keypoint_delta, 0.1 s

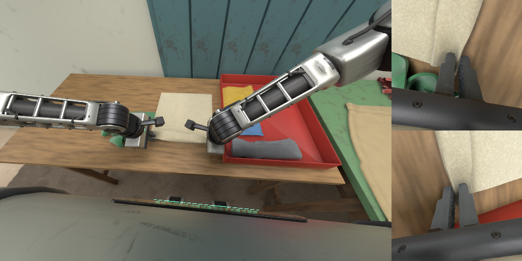R 53 450 230, -9 95 29, 7 -28 96, 8. L -173 451 250, 12 96 27, -5 28 -96, 7. Base. Head 5 58. Camera 1270, 0 85 53, 100 0 0

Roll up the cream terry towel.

R500501500500502494500500503 L499501500501501496501499504 B500500500
